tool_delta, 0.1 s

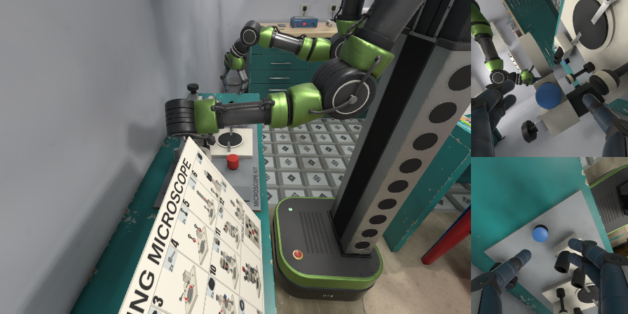R -15 378 973, -4 100 -9, 87 -1 -49, 53, tips 0 -35 146, 12 35 147, -12 34 146. L -100 337 657, 29 18 94, -59 81 2, 97, tips 0 57 146, 12 -57 147, -12 -56 147. Base. Camera 1279, -1 62 79, 100 2 0

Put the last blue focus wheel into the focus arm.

R499483536500508498495t500504500i500496499m500497500 L503491481487503507513t500506500i500494500m500493500 B500500500
